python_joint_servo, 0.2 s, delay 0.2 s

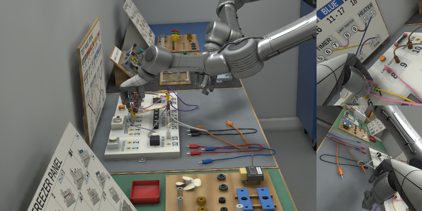R joints 67 50 -89 123 41 -44 46, 538 -26 99, 0 0 -100, 52 85 0, 12, tips 16 31 122, 18 71 124, 7 47 80, -11 44 71. L joints 65 17 -69 58 41 -51 49, 822 0 57, 1 -2 -100, -97 26 -2, 0, tips 17 -40 134, 17 -61 136, 7 -49 68, -11 -47 60. Torso joints 802. Base. Camera 665 1831 734, 3 -94 -34, -100 -2 -5
right.servo_j([1.176, 0.872, -1.559, 2.147, 0.710, -0.773, 0.802])
right.gripper.move(0.012)
right.move_thumb(0.016, 0.031, 0.122)
right.move_index(0.018, 0.071, 0.124)
right.move_middle(0.007, 0.047, 0.080)
right.move_ring(-0.011, 0.044, 0.071)
left.servo_j([1.141, 0.299, -1.197, 1.008, 0.718, -0.883, 0.855])
left.gripper.move(0.000)
left.move_thumb(0.017, -0.040, 0.134)
left.move_index(0.017, -0.061, 0.136)
left.move_middle(0.007, -0.049, 0.068)
left.move_ring(-0.011, -0.047, 0.060)
torso.move(0.802)
base.move(0.000, 0.000, 0.000)

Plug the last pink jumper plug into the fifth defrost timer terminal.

right.servo_j([1.177, 0.871, -1.559, 2.142, 0.715, -0.770, 0.799])
right.move_thumb(0.016, 0.030, 0.122)
right.move_index(0.018, 0.072, 0.124)
left.servo_j([1.122, 0.286, -1.198, 0.977, 0.708, -0.843, 0.851])
left.move_thumb(0.021, -0.075, 0.116)
left.move_index(0.025, -0.022, 0.114)
left.move_middle(0.007, -0.048, 0.068)
left.move_ring(-0.011, -0.046, 0.061)
